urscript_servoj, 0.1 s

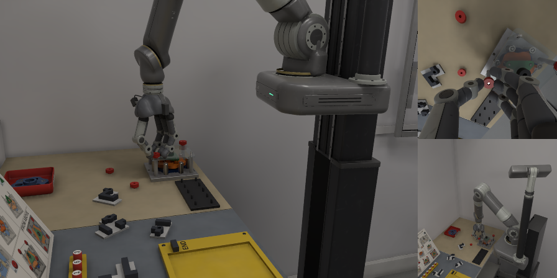R joints -16 40 -31 127 41 31 83, 467 -82 96, 0 1 -100, -82 -57 0, 19, tips 0 -19 175, 30 13 176, 0 23 178, -30 14 176. Torso joints 873. Base. Camera 500 1081 467, -16 -95 -28, -99 16 2
servoj([-0.2858, 0.6950, -0.5429, 2.2082, 0.7162, 0.5361, 1.4517])
rq_move(223)
set_thumb([0.000, -0.019, 0.175])
set_index([0.030, 0.013, 0.176])
set_middle([0.000, 0.023, 0.178])
set_ring([-0.030, 0.014, 0.176])
set_torso([0.873])
set_base([0.000, 0.000, 0.0000])

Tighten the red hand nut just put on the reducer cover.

servoj([-0.3777, 0.7379, -0.6507, 2.2088, 0.8284, 0.6027, 1.8095])
rq_move(248)
set_thumb([0.000, -0.011, 0.172])
set_index([0.030, 0.014, 0.176])
set_middle([0.000, 0.012, 0.175])
set_ring([-0.030, 0.015, 0.176])
set_torso([0.872])
